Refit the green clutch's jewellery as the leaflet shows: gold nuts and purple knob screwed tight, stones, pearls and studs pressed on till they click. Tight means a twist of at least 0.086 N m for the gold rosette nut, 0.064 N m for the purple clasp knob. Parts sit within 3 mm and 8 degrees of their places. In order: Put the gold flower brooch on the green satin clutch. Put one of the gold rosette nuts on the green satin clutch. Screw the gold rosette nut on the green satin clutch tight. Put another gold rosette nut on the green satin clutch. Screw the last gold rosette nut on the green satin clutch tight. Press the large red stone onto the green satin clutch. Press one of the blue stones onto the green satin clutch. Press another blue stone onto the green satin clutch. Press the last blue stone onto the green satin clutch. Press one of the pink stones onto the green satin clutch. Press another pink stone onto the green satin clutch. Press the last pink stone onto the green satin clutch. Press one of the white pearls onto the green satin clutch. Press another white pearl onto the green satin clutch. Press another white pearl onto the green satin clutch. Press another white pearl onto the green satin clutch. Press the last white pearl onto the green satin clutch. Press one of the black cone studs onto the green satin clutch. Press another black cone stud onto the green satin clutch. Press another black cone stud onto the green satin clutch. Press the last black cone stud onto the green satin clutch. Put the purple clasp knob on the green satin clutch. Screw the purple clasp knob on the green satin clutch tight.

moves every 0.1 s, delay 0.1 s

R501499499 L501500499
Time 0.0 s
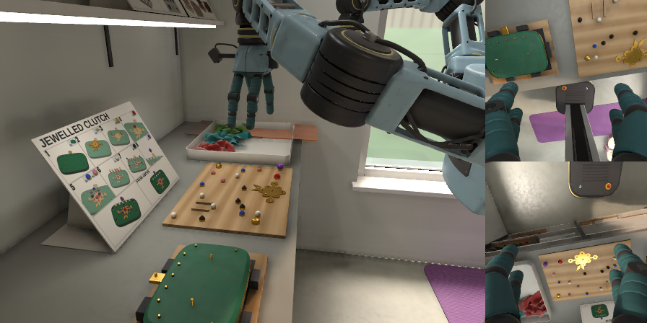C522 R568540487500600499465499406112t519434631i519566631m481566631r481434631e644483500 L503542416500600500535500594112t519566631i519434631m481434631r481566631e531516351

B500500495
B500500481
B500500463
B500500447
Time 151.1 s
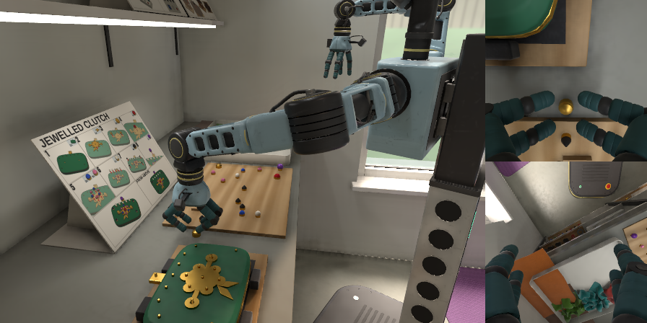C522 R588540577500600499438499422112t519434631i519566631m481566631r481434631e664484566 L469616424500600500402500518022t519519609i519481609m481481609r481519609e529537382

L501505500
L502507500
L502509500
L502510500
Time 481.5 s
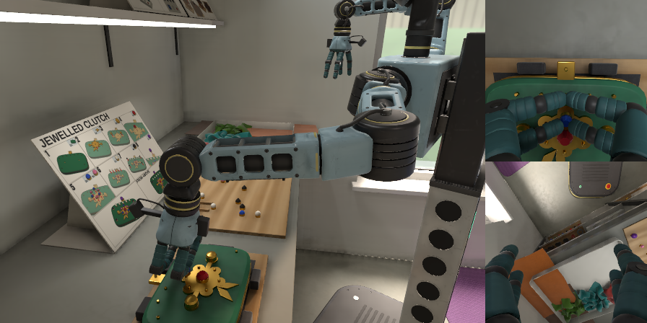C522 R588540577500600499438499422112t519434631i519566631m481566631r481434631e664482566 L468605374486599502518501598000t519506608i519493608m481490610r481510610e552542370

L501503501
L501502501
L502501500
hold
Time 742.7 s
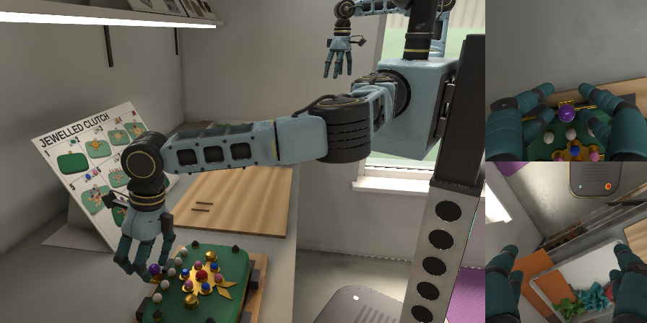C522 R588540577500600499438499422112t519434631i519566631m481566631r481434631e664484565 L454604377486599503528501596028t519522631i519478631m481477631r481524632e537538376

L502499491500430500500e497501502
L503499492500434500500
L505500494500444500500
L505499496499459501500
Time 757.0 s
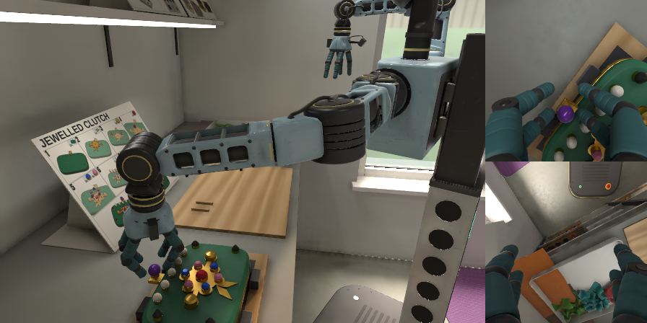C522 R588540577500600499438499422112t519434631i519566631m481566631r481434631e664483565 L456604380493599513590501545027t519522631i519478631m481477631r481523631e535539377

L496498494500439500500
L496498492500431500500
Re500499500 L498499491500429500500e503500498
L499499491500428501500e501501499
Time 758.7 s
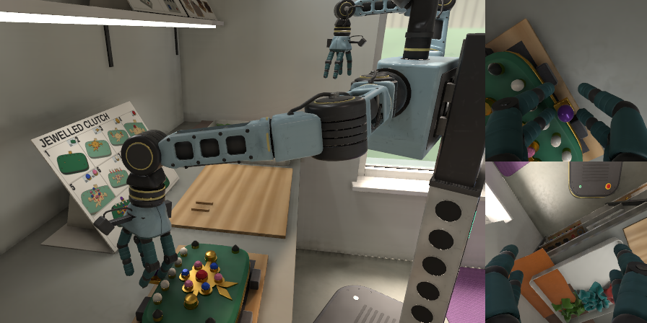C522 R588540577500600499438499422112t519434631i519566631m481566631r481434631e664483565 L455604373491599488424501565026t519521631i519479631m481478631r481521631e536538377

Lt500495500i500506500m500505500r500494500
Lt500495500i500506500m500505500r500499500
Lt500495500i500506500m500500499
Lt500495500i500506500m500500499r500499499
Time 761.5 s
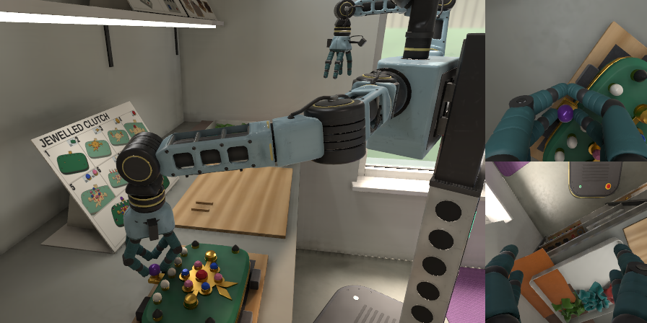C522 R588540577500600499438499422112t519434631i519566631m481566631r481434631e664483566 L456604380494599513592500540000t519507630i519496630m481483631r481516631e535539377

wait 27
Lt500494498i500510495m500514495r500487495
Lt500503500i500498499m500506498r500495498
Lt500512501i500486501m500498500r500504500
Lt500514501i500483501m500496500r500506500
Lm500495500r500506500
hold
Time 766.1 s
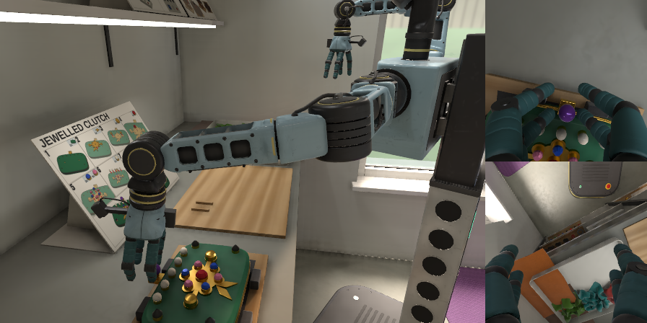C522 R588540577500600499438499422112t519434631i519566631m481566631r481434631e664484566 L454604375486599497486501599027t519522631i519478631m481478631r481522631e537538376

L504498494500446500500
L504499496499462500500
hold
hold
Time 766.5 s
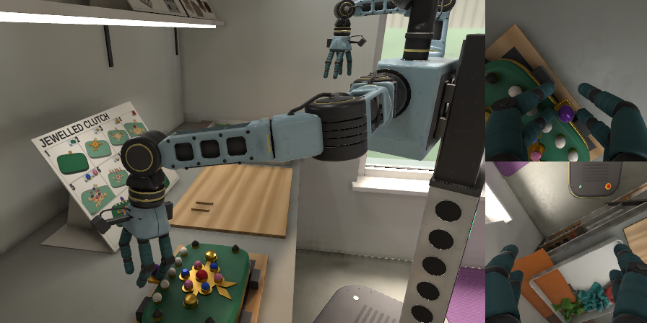C522 R588540577500600499438499422112t519434631i519566631m481566631r481434631e664484566 L455604373491599490429501571027t519522631i519478631m481478631r481522631e536538377

hold
hold
Lt500499500i500501500r500499500
Lt500495500i500505500m500504500r500495500
L501499501
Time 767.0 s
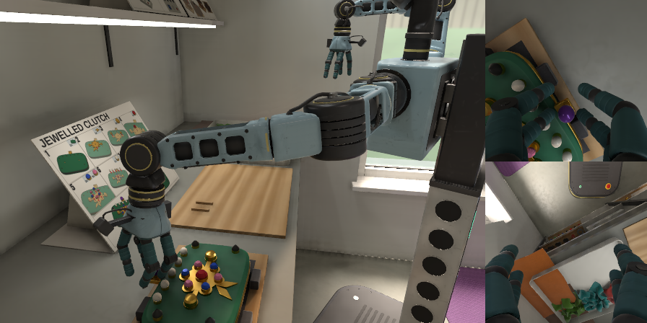C522 R588540577500600499438499422112t519434631i519566631m481566631r481434631e664484566 L455604373492599488424501565026t519521631i519479631m481478631r481521631e535538377

Lt500495500i500505500m500504500r500495500
Lt500495500i500505500m500504500r500495500
Lt500495500i500505500m500504500r500501500
Lt500495500i500505500m500499500r500501500
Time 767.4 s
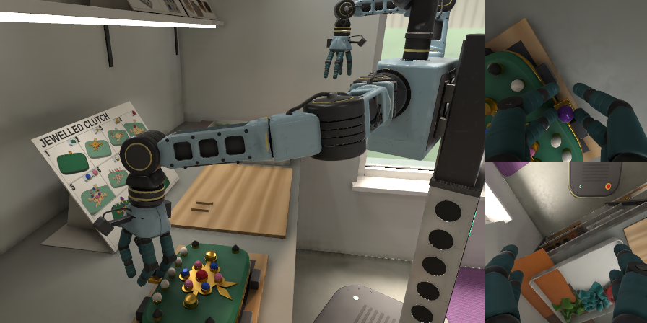C522 R588540577500600499438499422112t519434631i519566631m481566631r481434631e664484566 L455604373492599488424501565014t519515631i519485631m481482631r481517631e535538377

Lt500495500i500505500m500499500
Lt500495500i500505500
Lt500495500i500505500
Lt500495500i500505500
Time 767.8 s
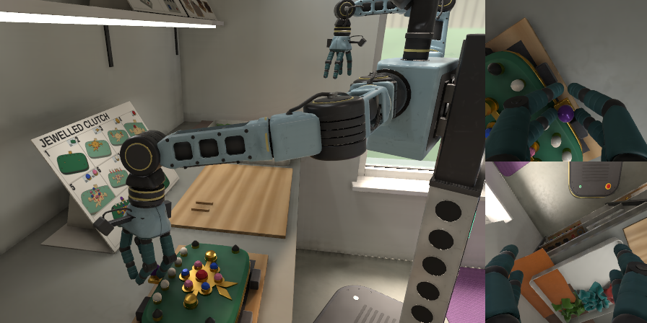C522 R588540577500600499438499422112t519434631i519566631m481566631r481434631e664484566 L455604373492599488424501565002t519509631i519490631m481481631r481518631e535538377

Lt500499500i500501500m500501500r500498500
Lt500496498i500506497m500508498r500492498
Lt500493496i500512494m500514495r500486495
Lt500490495i500517492m500518493r500482493
Li500516492
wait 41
L501498501500504501500
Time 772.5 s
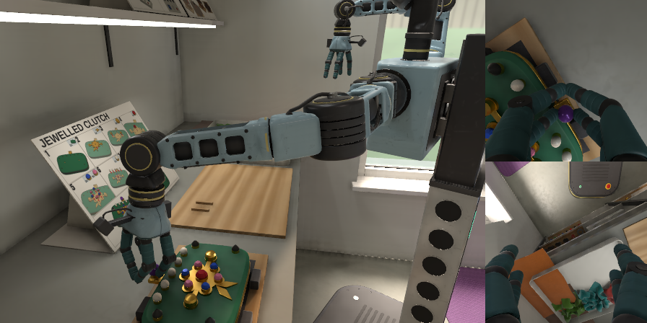C522 R588540577500600499438499422112t519434631i519566631m481566631r481434631e664484566 L455604373492599488424501565000t519505630i519494630m481483631r481516631e535538377

L500499501500511501500
L500499502500521500500
L499499504500532500500
L499499505500540500500
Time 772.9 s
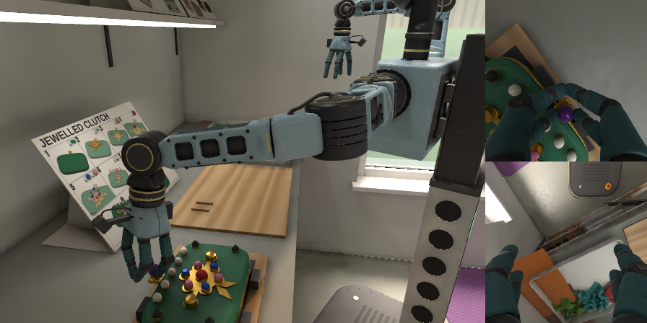C522 R588540577500600499438499422112t519434631i519566631m481566631r481434631e664484566 L454604373490599490434501575000t519505630i519494630m481483631r481516631e536538377

L499498506501544500500
L500498506501545500500
Re500499500 L500498506501545500500e502504499
L501498506500545500500
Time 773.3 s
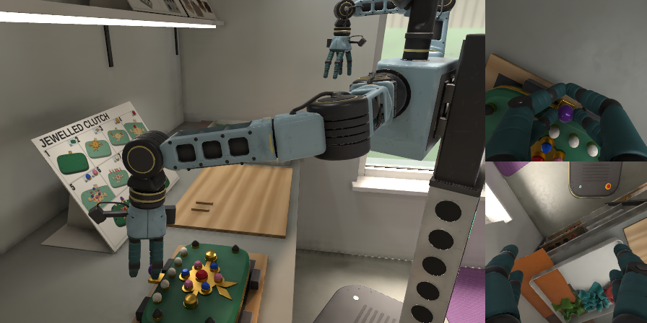C522 R588540577500600499438499422112t519434631i519566631m481566631r481434631e664484566 L454604375487599496476501597000t519505630i519494630m481484631r481516631e536537377

L502498507500545501500
L503498507500545501500
L504498506500545500500
L505498506500545500500
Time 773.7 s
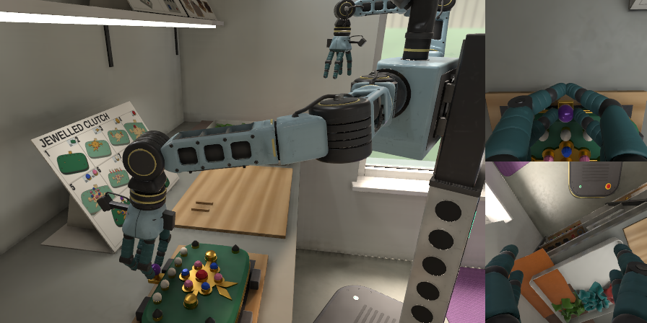C522 R588540577500600499438499422112t519434631i519566631m481566631r481434631e664484566 L454604378486599503526501596000t519505630i519494630m481483631r481516631e537538376

L505498506500545500500
L506498505500545500500
L506498505500545500500
L506498503500540500500
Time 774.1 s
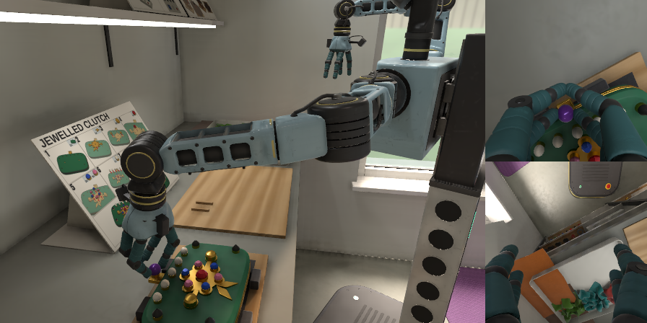C522 R588540577500600499438499422112t519434631i519566631m481566631r481434631e664484566 L455604379489599509570501571000t519505630i519494630m481483631r481516631e537538376

L505499502500533500500
L504499501500523500500
hold
hold
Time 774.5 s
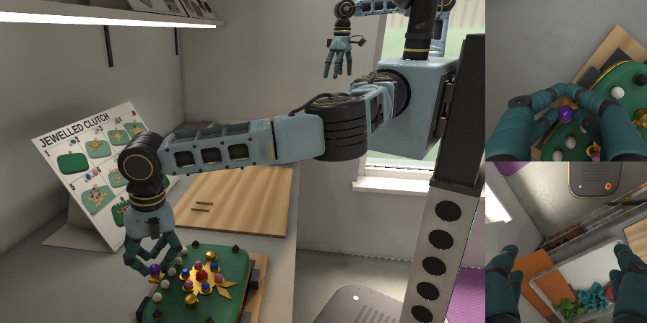C522 R588540577500600499438499422112t519434631i519566631m481566631r481434631e664484566 L456604380493599513591501542000t519505630i519494630m481483631r481516631e536538377

L502498500
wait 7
Li500514493m500516494
Lt500497498i500507496m500511496r500489496
Lt500508500i500494499m500502499r500498499
Lt500516501i500485501m500495500r500505500
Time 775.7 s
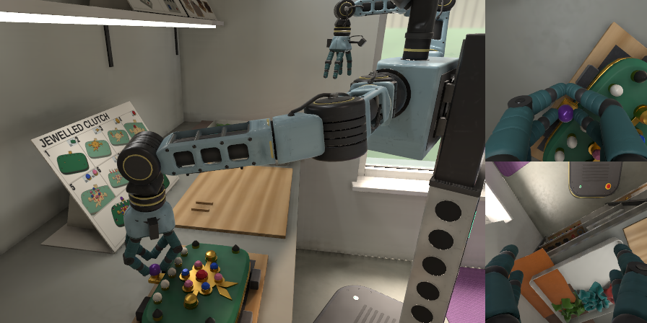C522 R588540577500600499438499422112t519434631i519566631m481566631r481434631e664484566 L456604380493599513592501540000t519505630i519494630m481483631r481516631e536538377

Lt500515501i500485501m500495500r500506500
Lm500495500r500506500
Lm500498500r500503500
hold
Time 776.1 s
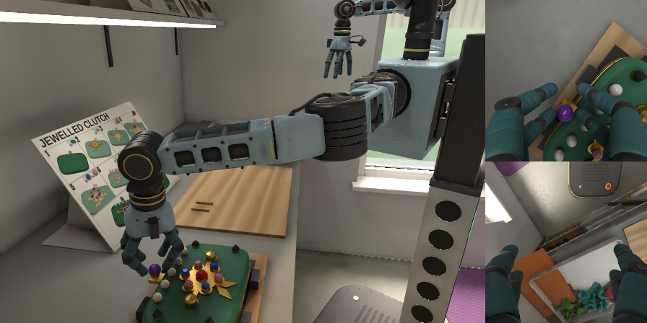C522 R588540577500600499438499422112t519434631i519566631m481566631r481434631e664484566 L456604380493599513592501540024t519521631i519480631m481478631r481521631e536538377

L501500500500499500500i500499500
Re500499500 L500499499500489500500e500504500
L499499498500477500500
L497498497500459500500
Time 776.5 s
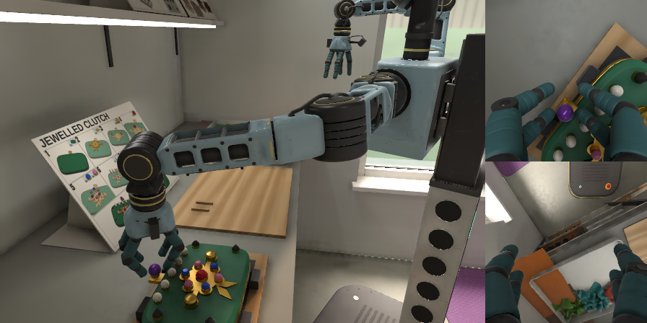C522 R588540577500600499438499422112t519434631i519566631m481566631r481434631e664484566 L456604380493599512589501545027t519522631i519478631m481478631r481522631e536538377

L496499495500444500500
L495498494500435500500
L496499492500431500500e503499498
L497499492500429501500e502500499
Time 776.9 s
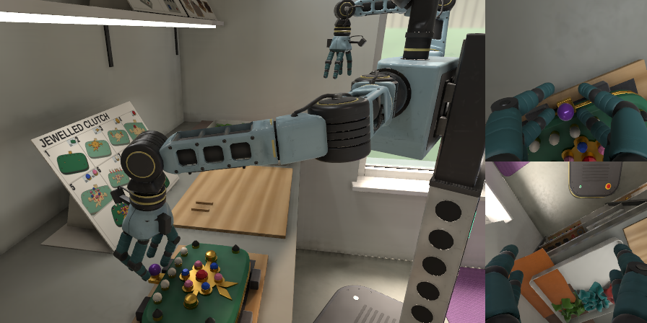C522 R588540577500600499438499422112t519434631i519566631m481566631r481434631e664483566 L454604378488599506548500588027t519522631i519478631m481478631r481522631e537538377

L500499491500429501500e500500500
L502498491500429501500e499499501
L504498491500431500500e497498502
L505499493500440500500e496499502
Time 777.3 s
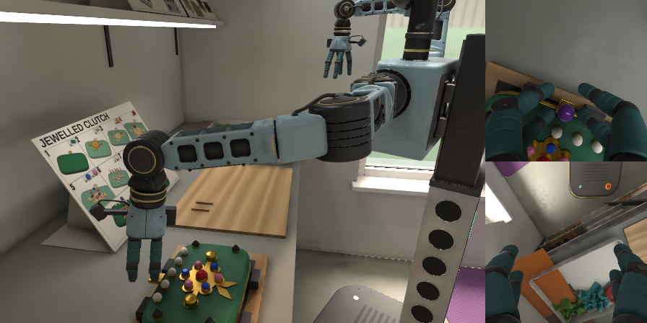C522 R588540577500600499438499422112t519434631i519566631m481566631r481434631e664484565 L454604375487599496471500596027t519522631i519478631m481478631r481522631e537538376

L504499495499452500500e496499503
L503499497499470500500e497500502
Le498501501
hold
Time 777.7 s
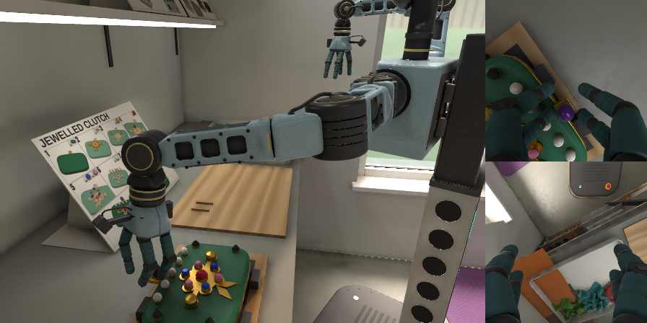C522 R588540577500600499438499422112t519434631i519566631m481566631r481434631e664484566 L455604373491599489428501569027t519522631i519478631m481478631r481522631e536538377

hold
hold
Lt500495500i500505500m500505500r500495500
hold
L502500500t500495500i500505500r500495500
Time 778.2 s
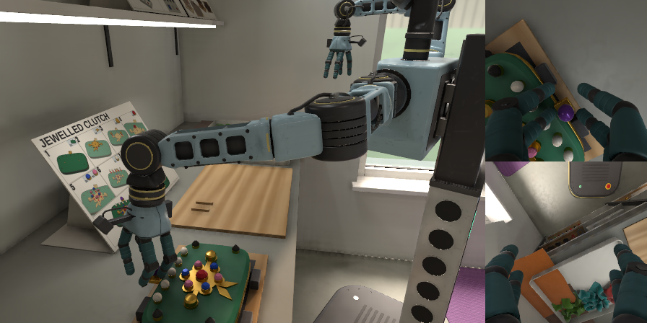C522 R588540577500600499438499422112t519434631i519566631m481566631r481434631e664484566 L455604373491599489426501568023t519520631i519480631m481480631r481520631e536538377

Lt500495500i500505500m500505500r500495500
Lt500495500i500505500r500495500
L501499500t500495500i500505500m500499500r500500499
Lt500495500i500505500m500499500r500500499
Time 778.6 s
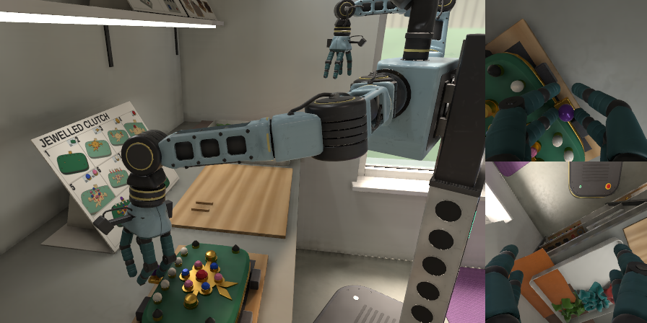C522 R588540577500600499438499422112t519434631i519566631m481566631r481434631e664484565 L455604373491599489426501568011t519513631i519486631m481483631r481517632e536538377

Lt500495500i500505500
Lt500495500i500505500
Lt500495500i500505500r500501500
Lt500496500i500505500
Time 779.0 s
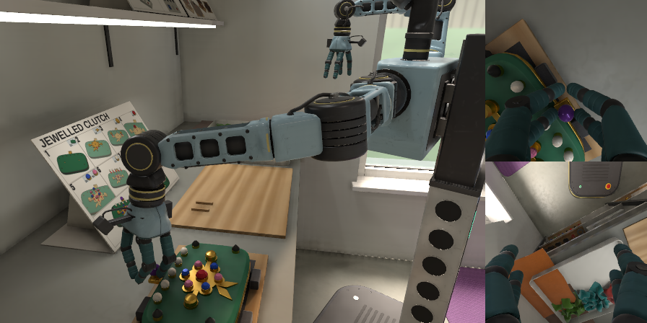C522 R588540577500600499438499422112t519434631i519566631m481566631r481434631e664484565 L455604373491599489426501568000t519507631i519492631m481482631r481518631e536538377

Lt500498498i500504498m500506498r500495499
Lt500493497i500511495m500513496r500487497
Lt500489494i500516491m500519493r500482493
Li500516492r500483493
Lt500490495
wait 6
L501499500500501500500
L501499501500507500500
L500499502500514500500
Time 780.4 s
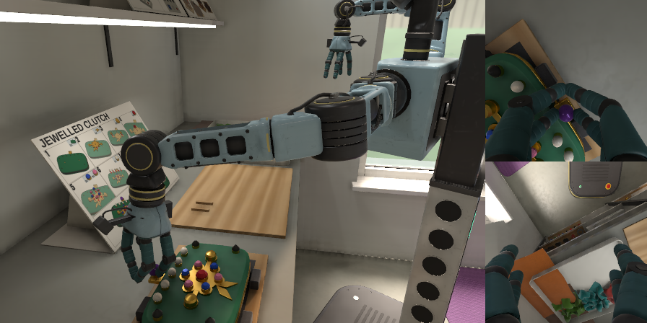C522 R588540577500600499438499422112t519434631i519566631m481566631r481434631e664484565 L455604373491599489427501568000t519505630i519494631m481484631r481516631e536538377

L499499503500525501500
L499499504500535501500
L499499505500541501500
L499499506500544500500
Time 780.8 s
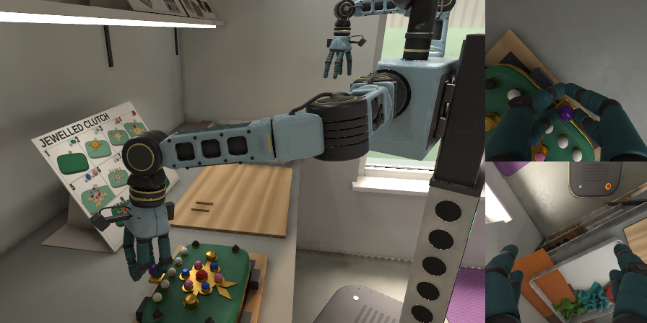C522 R588540577500600499438499422112t519434631i519566631m481566631r481434631e664484565 L454604374488599491444501583000t519505630i519494631m481484631r481516631e536538377

L500499506500544500500
L501499507500544500500
Re500499500 L501499506500544500500e501504500
L502499506501544500500
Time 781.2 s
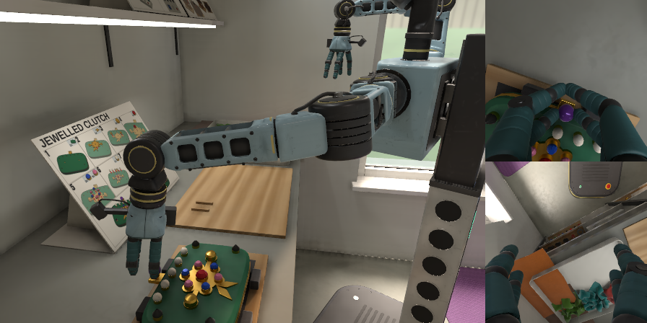C522 R588540577500600499438499422112t519434631i519566631m481566631r481434631e664484566 L454604376486599497490501599000t519505630i519494631m481484631r481516631e537537376

L503499506501544500500
L504499506500544500500
L504499506500544500500
L505499506500544500500
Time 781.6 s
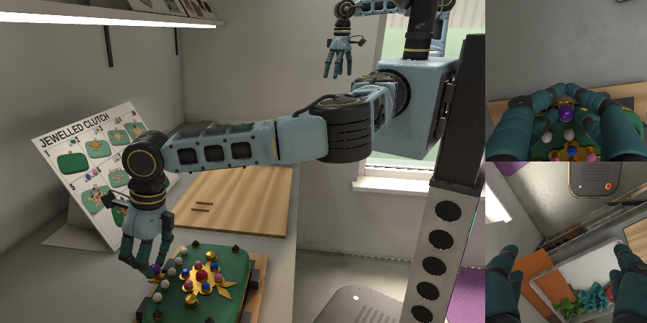C522 R588540577500600499438499422112t519434631i519566631m481566631r481434631e664484566 L454604378486599505538501592000t519505630i519494631m481484631r481516631e537538376

L506499505500544500500
L506499505500543500500
L506499503500537500500r500484494
L505499502500530500500
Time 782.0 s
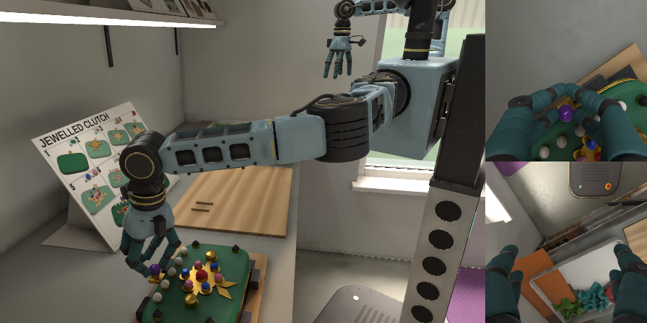C522 R588540577500600499438499422112t519434631i519566631m481566631r481434631e664484566 L455604380490599510577501563000t519505630i519494631m481484631r481516631e536538377

L504499501501519500500
hold
hold
hold
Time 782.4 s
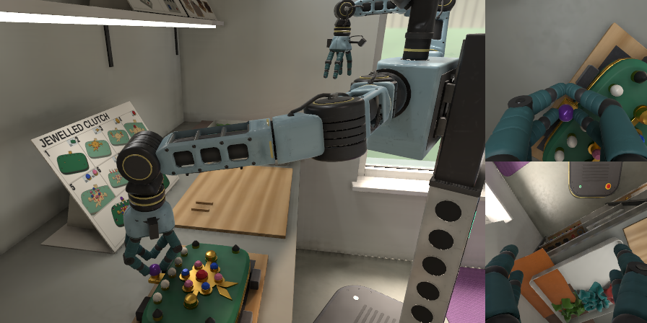C522 R588540577500600499438499422112t519434631i519566631m481566631r481434631e664484566 L456604380493599513592501540000t519505630i519494631m481484631r481516631e535538377

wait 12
Lt500495497i500510494m500513495r500488495
Lt500506499i500497498m500504498r500497498
Lt500515501i500486500m500496500r500505500
Lt500516501i500484501m500494500r500506500
Lm500494500r500506500
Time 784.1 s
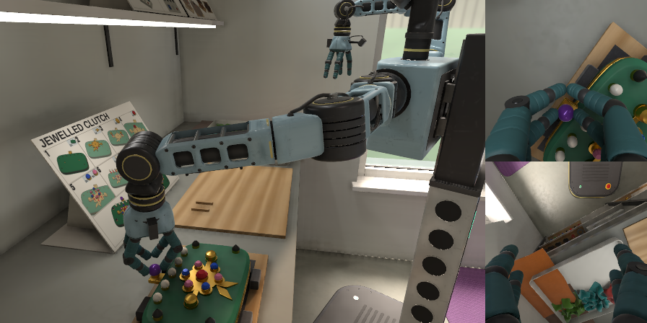C522 R588540577500600499438499422112t519434631i519566631m481566631r481434631e664484565 L456604380494599513592500540004t519511630i519491630m481483631r481517630e535538377

Lm500496500
L501499501m500499500r500501500
L501499501500499500500
L500499500499491500500
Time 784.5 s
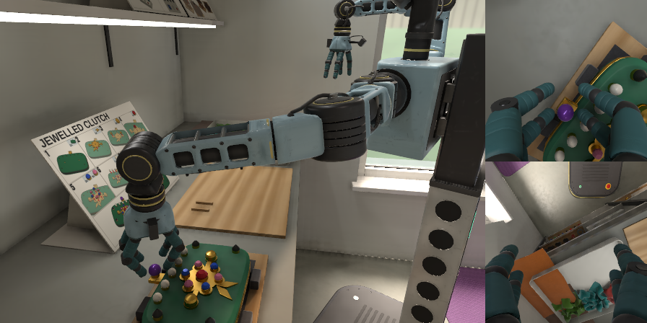C522 R588540577500600499438499422112t519434631i519566631m481566631r481434631e664484566 L456604380494599513592500540028t519522631i519478631m481477631r481523631e535538377

Re500499500 L499499499499480500500e502503499
L497499497500463500500
L495499495500448500500
L496499493500437500500
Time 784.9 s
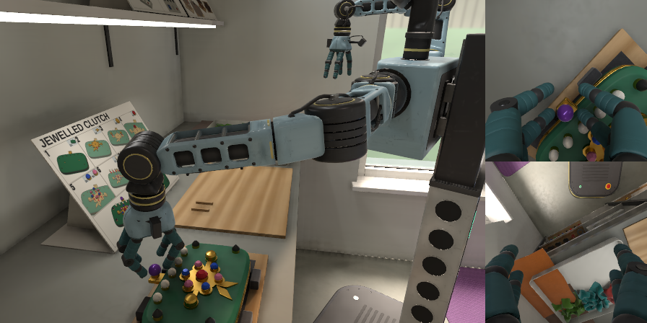C522 R588540577500600499438499422112t519434631i519566631m481566631r481434631e664483566 L455604380492599512583500556028t519522631i519478631m481478631r481522631e536539377

L496499492500432501500
L498499491500431501500e504499498
L499499491500430501500e501500499
L502499491500430500500e499501500
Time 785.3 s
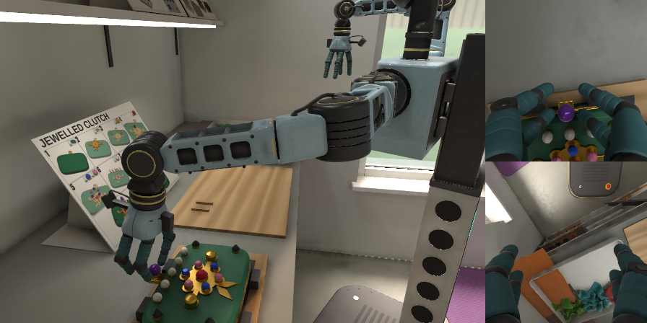C522 R588540577500600499438499422112t519434631i519566631m481566631r481434631e664483566 L454604377486599503525500597028t519522631i519478631m481478631r481522631e537538376

L503499491500431500500e497500501
L505499493499439500500
L505499495499451500500
L504499497499468500500
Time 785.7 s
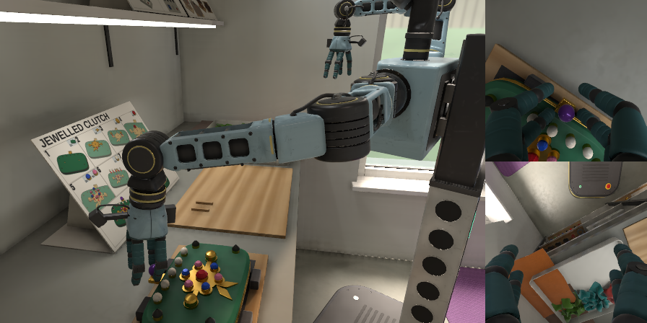C522 R588540577500600499438499422112t519434631i519566631m481566631r481434631e664484565 L454604374488599493451500587028t519522631i519478631m481478631r481522631e536538377

L503499498500483500500
hold
hold
hold
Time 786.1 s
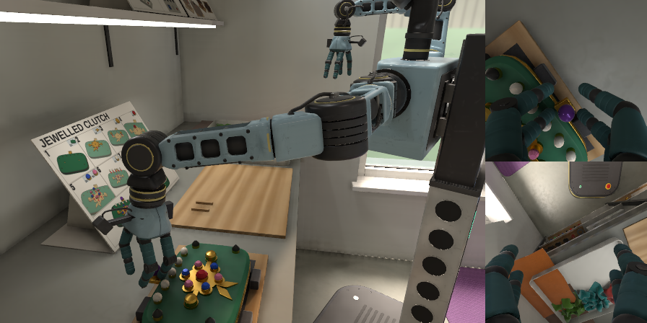C522 R588540577500600499438499422112t519434631i519566631m481566631r481434631e664484565 L455604373491599489429501570028t519522631i519478631m481478631r481522631e536538377

L501499501t500497500i500503500m500503500r500498500
L500500501t500495500i500505500m500505500r500496500
hold
Lt500495500i500505500m500505500r500496500
L501499500t500495500i500505500m500499500r500496500
